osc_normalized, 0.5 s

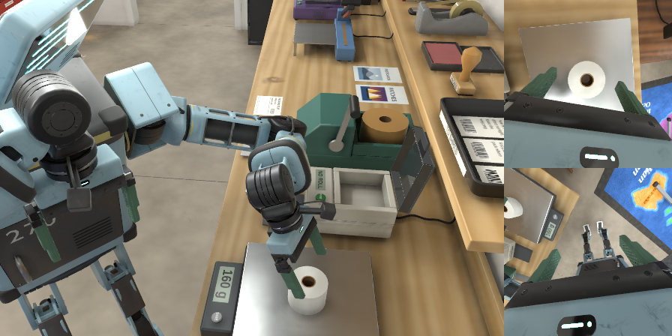R 365 11 1287, 0 0 -100, 0 -100 0, 110. L 483 351 1045, 39 18 -90, 42 -91 0, 109. Camera 853 -75 1753, -62 48 -63, 62 79 -1

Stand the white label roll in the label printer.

[0.000, 0.001, 0.000, 0.000, 0.000, 0.000, -1.00, 0.022, -0.010, -0.218, 0.001, 0.003, -0.014, -0.87]
